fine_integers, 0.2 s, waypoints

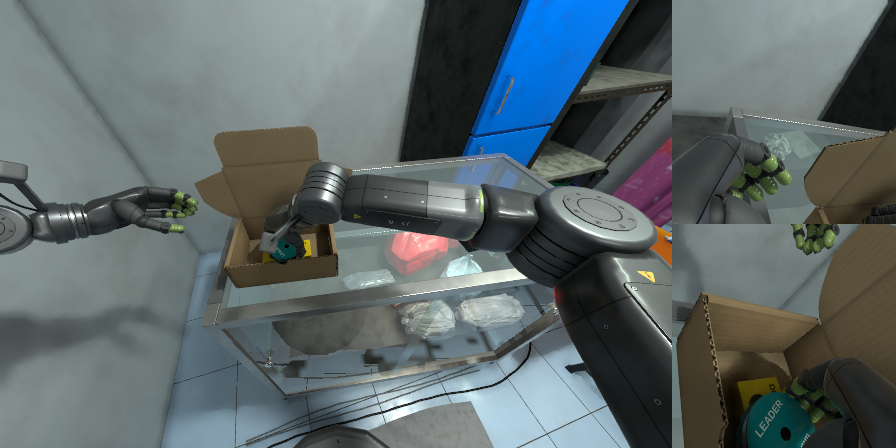R 494 177 37, 5 1 -100, 46 89 3, 62, tips 15 13 124, 20 94 127, 4 87 125, -12 87 122, -28 89 109. L 481 378 131, 22 -84 -50, -97 -25 0, 60, tips 15 -9 125, 22 -84 126, 4 -84 126, -12 -85 122, -28 -87 109. Base. Head 8 32. Camera 184 16 425, 71 12 -69, 14 -99 -3
49385,17706,3739,7357,30063,375,6183,1486,1346,12427,2035,9408,12689,388,8651,12543,-1232,8748,12161,-2761,8911,10892,48079,37756,13073,18158,-13981,10441,5992,1507,-909,12470,2161,-8378,12554,398,-8424,12555,-1205,-8463,12195,-2759,-8674,10934,0,0,0,1393,5589

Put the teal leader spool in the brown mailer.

49389,17685,3515,7359,30062,377,4731,1463,2574,12320,2013,9229,12725,384,7633,12402,-1236,8729,12161,-2761,8916,10890,48085,37753,13066,18159,-13981,10439,5996,1513,-918,12472,2178,-8334,12554,398,-8419,12559,-1203,-8552,12192,-2760,-8669,10936,-2,7,-1,1395,5587
